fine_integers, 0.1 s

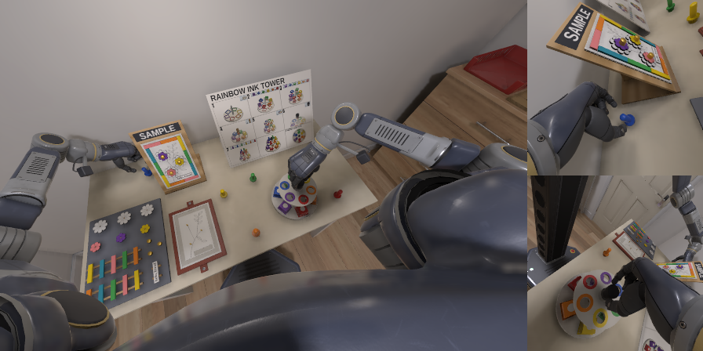R 327 -208 139, -2 3 -100, -32 95 3, 19, tips 13 22 124, 17 69 125, 7 45 69, -10 42 62, -22 41 56. L 596 355 72, 3 -5 -100, -48 87 -5, 25, tips 16 -19 125, 15 -74 125, 6 -43 74, -10 -40 66, -22 -39 60. Base. Head -15 60. Camera 98 -18 657, 48 -13 -87, -26 -96 0
32736,-20760,13889,5060,-30841,-485,1942,1301,2233,12445,1736,6898,12548,676,4453,6935,-962,4229,6181,-2188,4054,5620,59616,35485,7183,-7788,30277,-825,2492,1552,-1880,12470,1494,-7424,12539,638,-4320,7388,-976,-4013,6574,-2159,-3879,5958,0,0,0,-2681,10474

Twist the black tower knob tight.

32769,-20754,13884,5053,-30845,-478,1060,-188,2950,12396,3222,6231,12498,675,4449,6853,-963,4229,6144,-2157,4055,5579,59635,35484,7167,-7789,30281,-826,2507,1534,-1829,12465,1494,-7468,12533,634,-4340,7373,-977,-4012,6579,-2126,-3887,5912,-6,-13,0,-2670,10464
